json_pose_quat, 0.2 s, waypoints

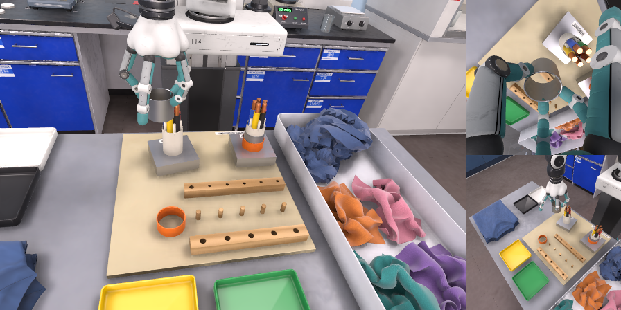R 446 -154 248, 1 0 -100, 4 100 0, 49, tips 0 -35 146, 100 -32 140, 19 26 147, -19 25 146, -90 -29 145. Camera 995 -156 548, -74 23 -63, 21 97 11
{"arm": {"position": [0.446, -0.154, 0.248], "rotation": [0.003, 0.021, 1.000, -0.002], "gripper": 0.049, "thumb": [0.000, -0.035, 0.146], "index": [0.100, -0.032, 0.140], "middle": [0.019, 0.026, 0.147], "ring": [-0.019, 0.025, 0.146], "little": [-0.090, -0.029, 0.145]}}

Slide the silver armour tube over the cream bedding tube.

{"arm": {"position": [0.400, -0.138, 0.257], "rotation": [0.001, 0.147, 0.989, -0.001], "gripper": 0.035, "thumb": [0.000, -0.027, 0.144], "index": [0.100, -0.032, 0.141], "middle": [0.013, 0.020, 0.144], "ring": [-0.014, 0.019, 0.143], "little": [-0.089, -0.029, 0.145]}}
